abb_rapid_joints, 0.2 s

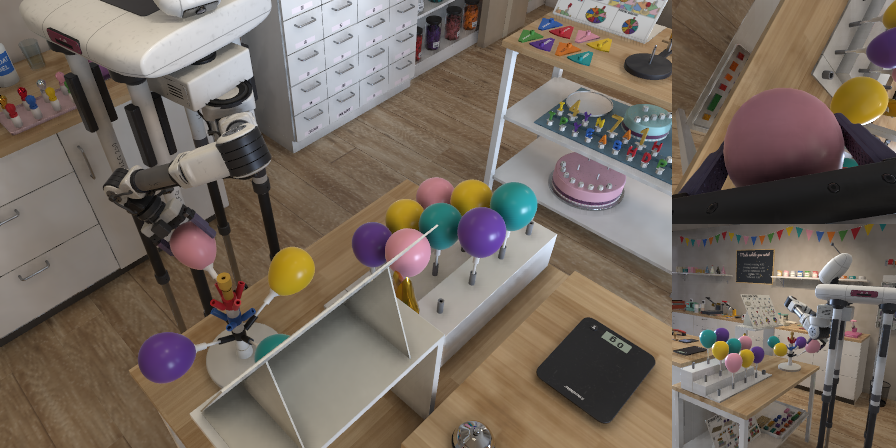R joints 29 116 100 139 72 102 -113, 327 -254 996, 55 29 -79, 57 56 60, 106. Torso joints 687. Base. Camera 1250 -767 2004, -47 54 -70, 78 63 -5
MoveAbsJ [29.1,116.4,99.9,138.5,71.9,101.9,-112.7], vmax, fine, tool0;
g_MoveTo 106.1;
Set_torso [686.7];
Set_base [0.0,0.0,0.0];

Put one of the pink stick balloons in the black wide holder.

MoveAbsJ [40.3,116.4,105.5,134.0,73.1,103.2,-122.9], vmax, fine, tool0;
g_MoveTo 100.6;
Set_base [0.0,0.1,0.0];
